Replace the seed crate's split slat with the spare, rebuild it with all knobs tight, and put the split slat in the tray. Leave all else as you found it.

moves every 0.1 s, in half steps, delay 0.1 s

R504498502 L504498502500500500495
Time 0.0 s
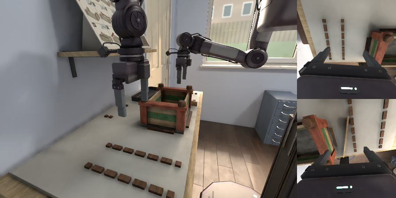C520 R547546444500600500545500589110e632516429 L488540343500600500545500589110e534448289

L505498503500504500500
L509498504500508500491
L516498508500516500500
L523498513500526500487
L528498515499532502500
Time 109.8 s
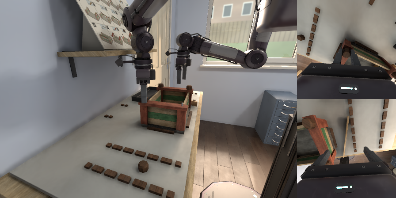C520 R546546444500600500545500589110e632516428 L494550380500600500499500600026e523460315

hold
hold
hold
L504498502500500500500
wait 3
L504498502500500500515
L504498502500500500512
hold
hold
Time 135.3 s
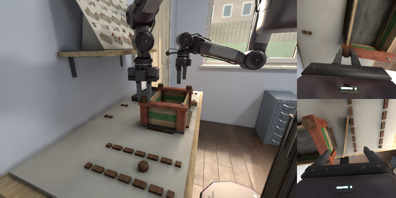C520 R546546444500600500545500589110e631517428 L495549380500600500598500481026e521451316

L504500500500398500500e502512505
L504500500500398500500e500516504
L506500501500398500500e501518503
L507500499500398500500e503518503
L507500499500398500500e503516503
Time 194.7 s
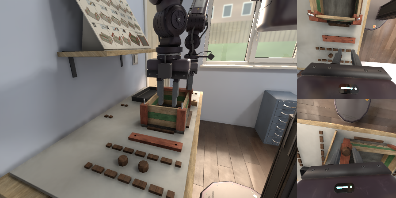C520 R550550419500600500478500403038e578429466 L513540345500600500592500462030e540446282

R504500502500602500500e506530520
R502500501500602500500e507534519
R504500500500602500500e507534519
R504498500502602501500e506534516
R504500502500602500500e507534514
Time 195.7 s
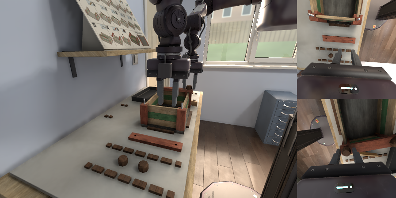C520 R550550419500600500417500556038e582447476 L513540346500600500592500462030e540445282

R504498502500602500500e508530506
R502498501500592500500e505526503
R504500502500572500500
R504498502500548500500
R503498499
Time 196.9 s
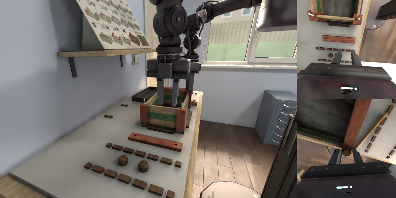C520 R550550419500600500499500600038e585455478 L513540345500600500592500462030e540446282

hold
R503500499
R503500499500498500500
R503500499500480500500
R504500500500456500500
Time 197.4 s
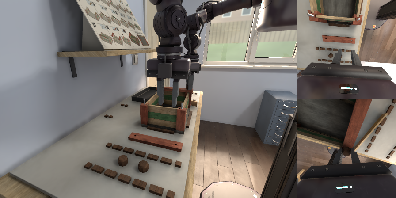C520 R550550419501600500497500600026e585455478 L513540346500600500592500462030e540446282

R504500502500430500500
R502500501499410502500e491472491
R502500501499400502500e489466491
R502500501499398502500e490470489
R502500501499398502500e490472489
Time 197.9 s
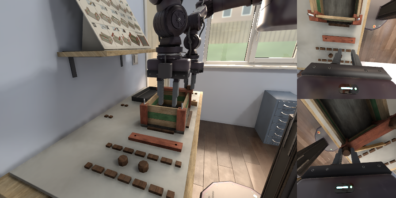C520 R550549419500600500428500569026e583449477 L513540345500600500592500462030e540445282

R502500501500398500500
R504500502500398500500
R504500502500396500500
R504500502500396500500e490466484
R504500502500398500500e490464480
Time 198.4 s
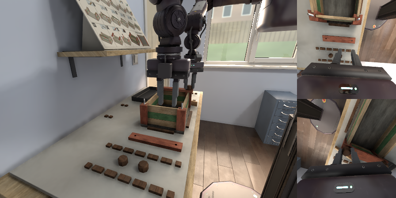C520 R550549419500600500402500478026e581441474 L513540345500600500592500462030e540446282

R502500501500398500500e490468478
R502500501500396500500e490470478
R503500499500398500500e491468476
R503500499500400500500e491468472
R503500499500416500500
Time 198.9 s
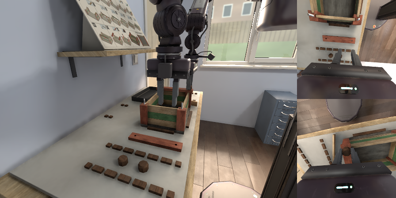C520 R550549419500600500463500407026e578431468 L513540346500600500592500462030e540445282

R503500499500440500500
R504500500500468500500
R504500500500488500500
hold
hold
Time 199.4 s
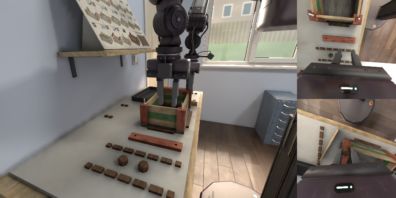C520 R550549419500600500501500400026e577427465 L513540346500600500592500462030e540446282

R503500499500502500514
R503500499500502500512
hold
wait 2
R504500502500500500500
R504498502500510500500
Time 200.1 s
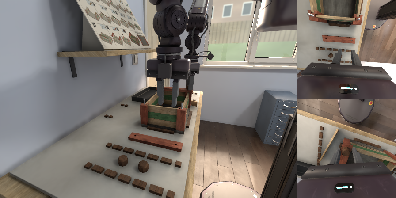C520 R550550418500600500501500400038e577427464 L513540345500600500592500462030e540446282

R503498503500530500500
R503498503500556500500
R504498502500582500500e503526517
R502500501500598500500e504530520
R502500501500602500500e506534520
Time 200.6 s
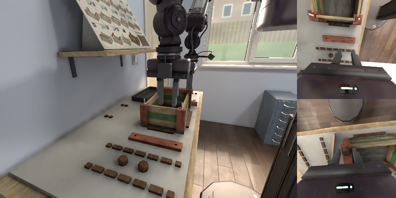C520 R550549419500600500452500412038e578431468 L513540346500600500592500462030e540446282

R504500502500602500500e507534519
R504498500500602500500
R503498499502602501500
R504500502502602501500
R504500502500602500500e507530510
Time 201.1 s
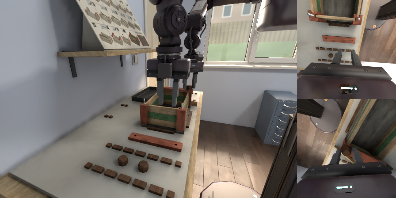C520 R550549419500600500400500491038e580440474 L513540346500600500592500462030e540445282

R502500501500602500500e507528508
R502500501500602500500e507530508
R504500500500602500500e507530508
R504498502500602500500e508530506
R504498500500602500500e508530506
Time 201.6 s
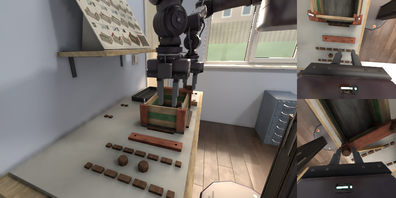C520 R550550419500600500437500578038e583448477 L513540345500600500592500462030e540446282

R503500499500592500500e505526503
R502500501500572500500
R502498501500548500500
hold
R504498502500504500500
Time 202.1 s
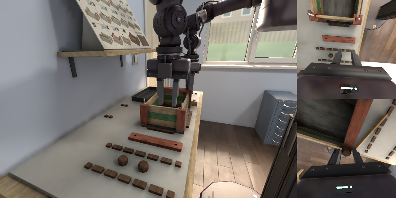C520 R550550419500600500499500600038e585455478 L513540346500600500592500462030e540446282

hold
R504498500500500500462
hold
hold
R502500501
hold
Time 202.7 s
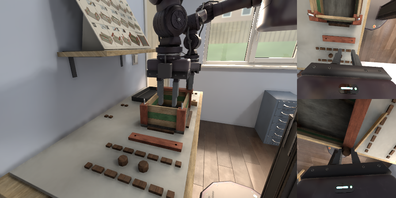C520 R550549419501600500500500600026e585455478 L513540346500600500592500462030e540446282

hold
R502500501499490502500
R502498501499470502500
R502498501500444500500
R502498501499418502500e492474494
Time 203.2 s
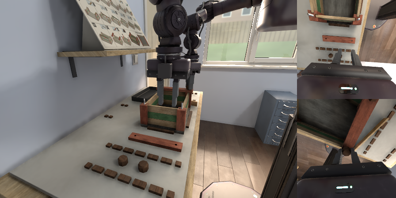C520 R550549419501600500483500599026e585454478 L513540346500600500592500462030e540446282

R502498501499402502500e489468491
R502498501500398500500e490470489
R502498501500398500500e490472489
R503498499500398500500e491470487
R503498499500398500500e491470485
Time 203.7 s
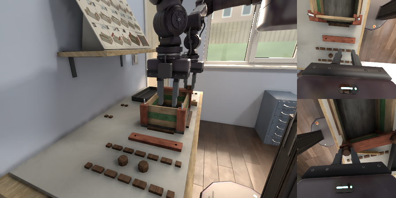C520 R550549419500600500411500545026e582446476 L513540346500600500592500462030e540445282

R503500499500398500500e489470486
R503500499500398500500e491470487
R503500499500396500500e490470482
R503500499500396500500e490468482
R503500499498398499500e491470481
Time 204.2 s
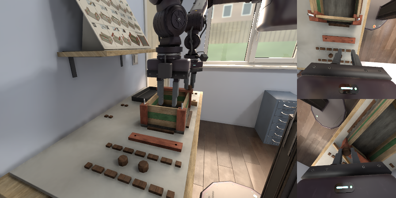C520 R550549419500600501413500451026e580438472 L513540346500600500592500462030e540445282

R503500499498398499500e492468479
R503500499500398500500e492470474
R503500499500408500500e493474477
R503500499500428500500e495480482
R504500500500454500500e496488485
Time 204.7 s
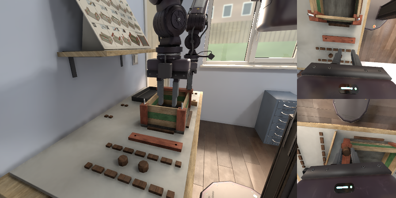C520 R550549419500600500486500401026e578429466 L513540346500600500592500462030e540446282

R504500500500480500500
R504500500500494500500
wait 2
R504500500500502500515
R504500500500500500512
hold
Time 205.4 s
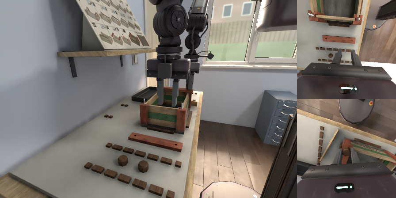C520 R550549419500600500501500400026e577427465 L513540346500600500592500462030e540446282

hold
R502500501
hold
R503498503500512500500
R503498503500532500500
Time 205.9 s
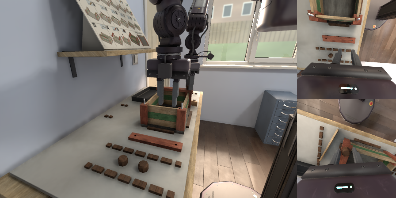C520 R550550418500600500500500400038e577427464 L513540345500600500592500462030e540446282

R502500501499556502500
R502500501499580502500
R502498501500596500500e504530520
R502498501500602500500e504530515
R502498501500602500500e506532516
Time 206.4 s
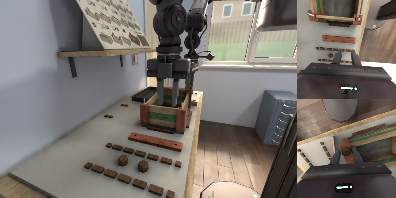C520 R550549419500600500436500423038e579433469 L513540346500600500592500462030e540445282

R504498500500602500500e506534516
R504498500500602500500e507534514
R504500502500602500500e508534512
R504500502500602500500e507534510
R504498502500604500500e507532508
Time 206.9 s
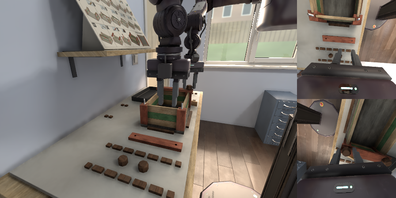C520 R550549419500600500400500510038e581442474 L513540346500600500592500462030e540445282

R504500502500604500500e507532508
R504500502500602500500e507532508
R504500502500602500500e508530506
R504498500500602500500e507530503
R502498501500592500500e505524503
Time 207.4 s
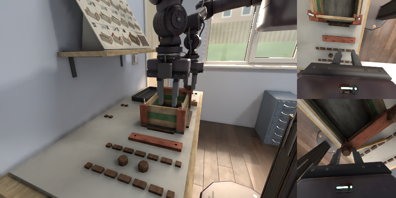C520 R550549419500600500453500588038e583450477 L513540346500600500592500462030e540446282

R502500501500572500500
R502500501500546500500
R504498502500520500500
hold
hold
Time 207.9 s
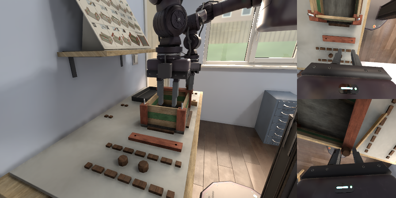C520 R550549419500600500499500600038e585455478 L513540345500600500592500462030e540446282

R503498499500500500462
hold
hold
R504500502
hold
hold
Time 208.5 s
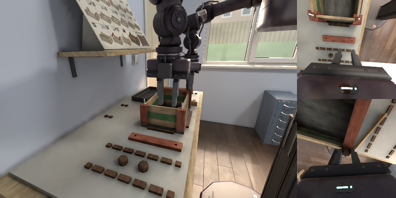C520 R550549419501600500499500600026e585455478 L513540345500600500592500462030e540446282

R504500502499498502500
R504500502499480502500
R504500502500458500500
R504500502500432500500
R502500501500408500500e491472491
R502500501500400500500e489468491
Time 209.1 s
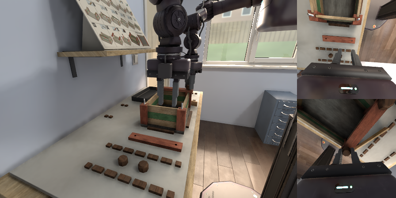C520 R550549419500600500460500592026e584453478 L513540346500600500592500462030e540446282

R504500502500398500500e490470489
R504500500500398500500e490472489
R503500499500398500500e491470487
R503500499500398500500e489470486
R503500499500396500500e490470484 Le496500505
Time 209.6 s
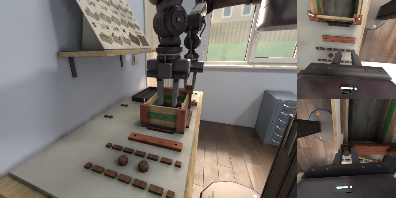C520 R550549419500600500402500518026e581444475 L513540346500600500592500462030e540445282

R503500499500396500500e491470487
R502500501500398500500e490470482
R502500501500398500500e491470481
R502500501500398500500e492468479
R504500502500398500500e491468476
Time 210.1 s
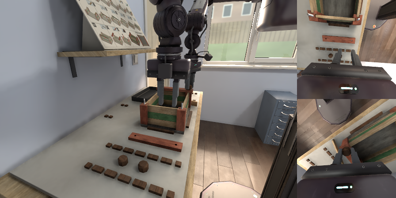C520 R550549419500600500431500428026e579435471 L513540346500600500592500462030e540445282

R504500502500400500500e491470476
R504500502500416500500e493476477
R504500502500438500500
R504500502500466500500
hold
